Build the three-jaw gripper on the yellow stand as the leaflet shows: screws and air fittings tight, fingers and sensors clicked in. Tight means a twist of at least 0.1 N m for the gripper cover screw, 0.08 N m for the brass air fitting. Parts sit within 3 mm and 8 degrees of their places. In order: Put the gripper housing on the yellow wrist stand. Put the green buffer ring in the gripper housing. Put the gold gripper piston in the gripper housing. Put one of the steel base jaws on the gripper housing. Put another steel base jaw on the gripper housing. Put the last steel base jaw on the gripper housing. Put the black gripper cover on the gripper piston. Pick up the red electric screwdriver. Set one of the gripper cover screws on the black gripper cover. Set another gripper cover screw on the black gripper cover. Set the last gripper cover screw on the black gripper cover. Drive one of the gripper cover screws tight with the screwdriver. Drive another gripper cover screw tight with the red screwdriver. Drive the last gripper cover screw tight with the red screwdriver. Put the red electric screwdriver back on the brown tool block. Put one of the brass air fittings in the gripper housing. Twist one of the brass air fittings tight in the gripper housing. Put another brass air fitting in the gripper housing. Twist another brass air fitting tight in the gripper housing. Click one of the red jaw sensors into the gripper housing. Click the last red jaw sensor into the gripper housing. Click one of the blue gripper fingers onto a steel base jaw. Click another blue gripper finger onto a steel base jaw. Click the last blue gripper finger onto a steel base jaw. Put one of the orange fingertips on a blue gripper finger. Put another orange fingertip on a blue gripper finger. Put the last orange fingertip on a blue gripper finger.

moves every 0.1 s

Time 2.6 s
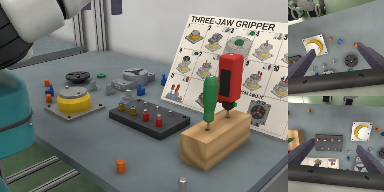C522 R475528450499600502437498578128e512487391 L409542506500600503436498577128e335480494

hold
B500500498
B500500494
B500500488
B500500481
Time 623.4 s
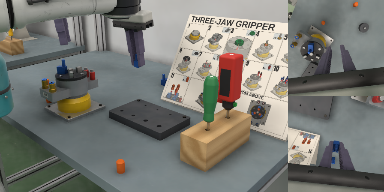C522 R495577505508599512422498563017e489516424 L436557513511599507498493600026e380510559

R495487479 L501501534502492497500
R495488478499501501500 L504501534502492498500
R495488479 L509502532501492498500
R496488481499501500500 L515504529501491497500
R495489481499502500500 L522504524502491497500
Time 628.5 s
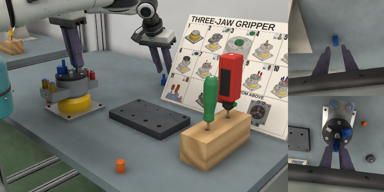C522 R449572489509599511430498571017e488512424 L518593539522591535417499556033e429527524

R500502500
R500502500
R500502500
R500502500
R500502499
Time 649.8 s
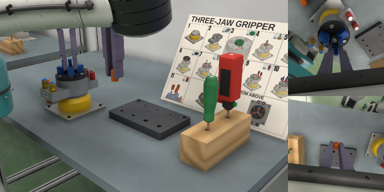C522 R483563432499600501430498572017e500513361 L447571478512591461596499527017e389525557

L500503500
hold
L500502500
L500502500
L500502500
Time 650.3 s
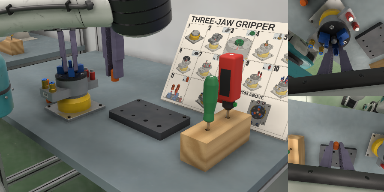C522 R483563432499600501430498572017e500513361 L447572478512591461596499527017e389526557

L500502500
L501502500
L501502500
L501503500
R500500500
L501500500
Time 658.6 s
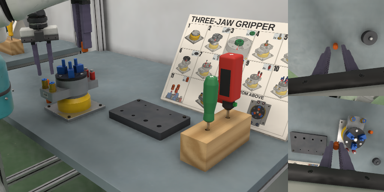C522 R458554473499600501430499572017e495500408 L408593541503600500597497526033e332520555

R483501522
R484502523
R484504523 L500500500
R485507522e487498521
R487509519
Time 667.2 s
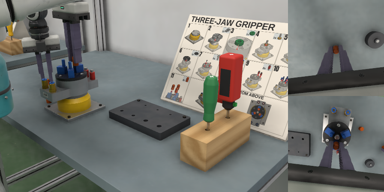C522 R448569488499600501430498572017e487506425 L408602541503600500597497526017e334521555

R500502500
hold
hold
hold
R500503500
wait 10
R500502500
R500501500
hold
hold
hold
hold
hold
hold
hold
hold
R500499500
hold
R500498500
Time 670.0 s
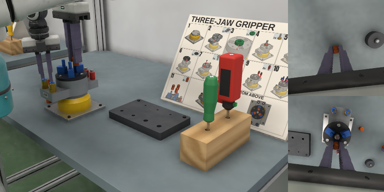C522 R448569488499600501430498572017e487506425 L408602541503600500597497526017e334521555

R500498500
hold
hold
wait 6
R500501500
R500502500
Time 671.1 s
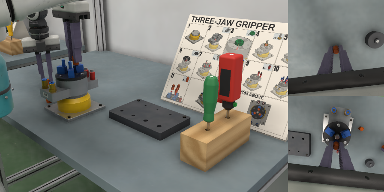C522 R448568488499600501430498572017e487506425 L408602541503600500597497526017e334521555

R500503500
hold
R500502500
R500503500
R500504500
R500505500
R500506500
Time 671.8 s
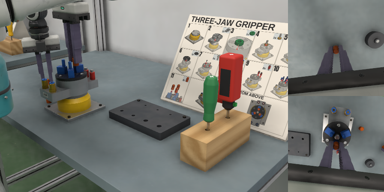C522 R448569488499600501430498572017e487506425 L408602541503600500597497526017e334521555

R500507499
R500500500
hold
hold
hold
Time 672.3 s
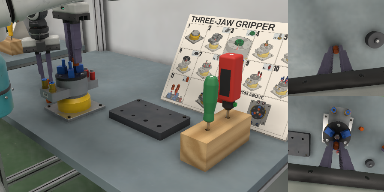C522 R448569488499600501430498572017e487506425 L408602541503600500597497526017e334521555

hold
hold
R500500500500500500515
R500500499500500500511
hold
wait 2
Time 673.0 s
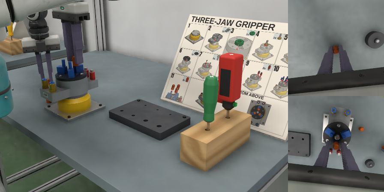C522 R448569488499600501430498572028e487506425 L408602541503600500597497526017e334521555

hold
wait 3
R500499500 L500499501
R500496500 L500497501
R500491501 L500494500
R500486501 L500491499
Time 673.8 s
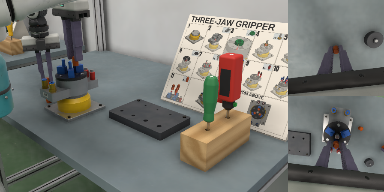C522 R448566488499600501430498572028e487506425 L408600541504600500597497526017e334520555

R499481501 L499488500
R500480500 L499486500
R501485499 L500483499
R504488495 L500481499
R507484489 L501478498
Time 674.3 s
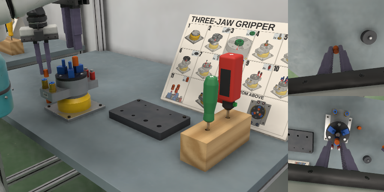C522 R449557487499600501430498572028e487501424 L408591541504600500597496526017e332519554

R511482481 L503477496
R518487472 L504475495
R523494467500500500532 L505475493
R525499464e519501463 L506476491
R525500464e517499461 L506476490
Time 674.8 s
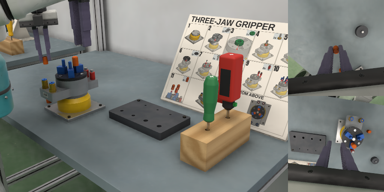C522 R459553470499600502430498572028e495500409 L410577537504600500597496526017e335518556

R526500466e513492459 L507477490
R525500467e510493459 L507478490
R524499467e508499461 L508479488
R523499467e507504462 L509480485
R524499466e505505461 L509482483
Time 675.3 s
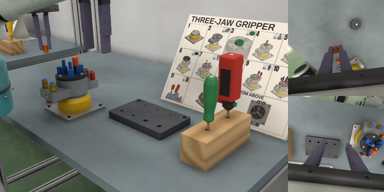C522 R472552452499600502430498572060e501499386 L414566530504600501597496526017e345518559

R525500465 L510483482
R525499465 L512485481
R524499467 L513487480
R521500471 L514488480
R517501476 L513488479
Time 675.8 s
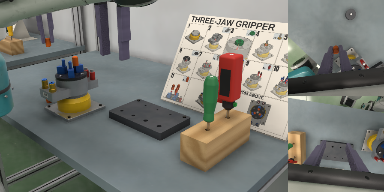C522 R484552434498600502430498572060e500503364 L421558519503600501597497526017e361517561

R512501483 L513490478
R507500490 L513491478e524477498
Re499499497 L514492479e521473497
R500500499 L514491480e523481496
L514494479e525485495
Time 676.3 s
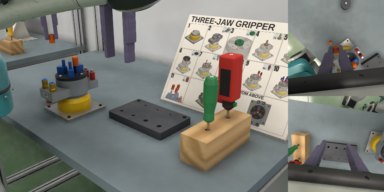C522 R487552430499600501430498572060e499504359 L428553508503600501597497526017e376508560

L515496478e525484493
L516496477e526487492
L516497478
L515497478
L515498478
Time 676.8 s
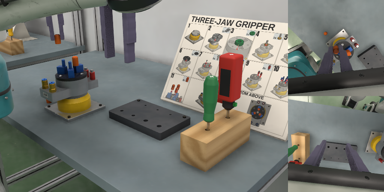C522 R487552430499600501430498572060e499504359 L436551495503600501597497526017e391502555

L516499478
L516501478
L515503479
L514504480
L513505482
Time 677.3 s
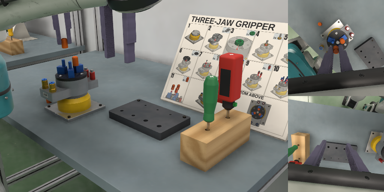C522 R487552430499600501430498572060e499504359 L444552484503600501597497526017e405500547

L511507485
L507510491
L503512495
L501511497e501502500
L500509498
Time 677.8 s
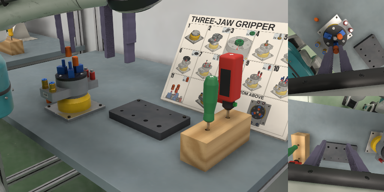C522 R487552430499600501430498572060e499504359 L446558480503600500597497526017e410501544

L501505499
hold
L500501500
hold
hold
L500501501
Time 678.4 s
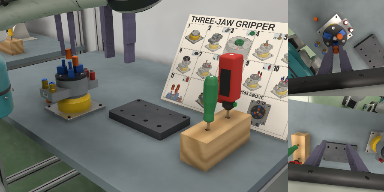C522 R487552430499600501430498572060e499504359 L447559479503600500597497526017e410502544

L500502501
L500503501
L499503501
L499503501
L500502501
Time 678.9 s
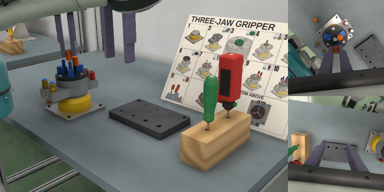C522 R487552430499600501430498572060e499504359 L446560480503600500597497526017e410503545

L500501501
hold
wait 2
L501501499
hold
hold
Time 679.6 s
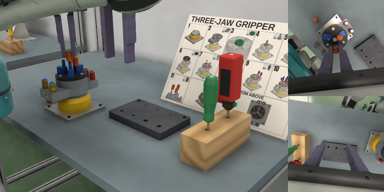C522 R487552430499600501430498572060e499504359 L447561480503600500597497526017e410503545

L501500500
hold
hold
hold
hold
L499500499
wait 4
L500501501
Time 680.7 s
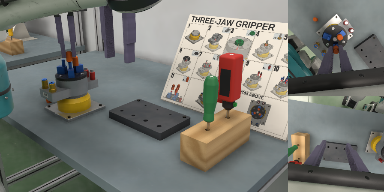C522 R487552430499600501430498572060e499504359 L447561480503600500597497526017e410503545

hold
L500502500
L500503500
L500503500
L500502500
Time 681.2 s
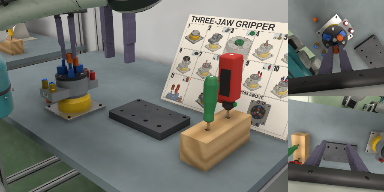C522 R487552430499600501430498572060e499504359 L447562480503600500597497526017e410504545

L500502499
L500503499
L500504500
L500503500
L499502500
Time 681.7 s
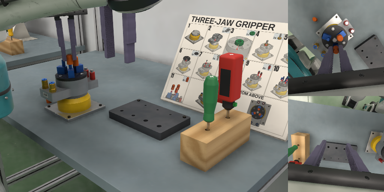C522 R487552430499600501430498572060e499504359 L447563480503600500597497526017e410504545

L500502500
L501503501
hold
L500502500
L500502500
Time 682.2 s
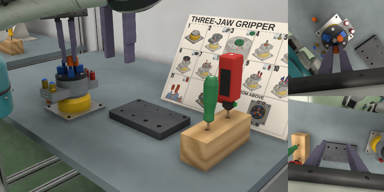C522 R487552430499600501430498572060e499504359 L447565480503600500597497526017e410505545

L500502500
hold
L500501500
L500502499
L500503499
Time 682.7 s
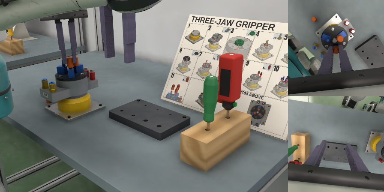C522 R487552430499600501430498572060e499504359 L447566480503600500597497526017e410506545

L499503500
hold
L500502500
L500502500
L500502500
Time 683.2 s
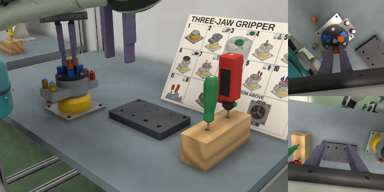C522 R487552430499600501430498572060e499504359 L447567480503600500597497526017e410506545

L500503500
L500503500
L500504500
hold
L500500500
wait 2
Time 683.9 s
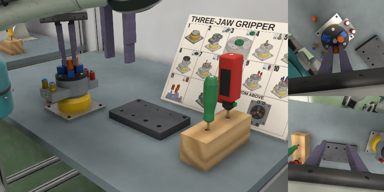C522 R487552430499600501430498572060e499504359 L447567480503600500597497526017e410507545

hold
hold
hold
L500500500500500500515
L500500500500500500510
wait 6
L499499500
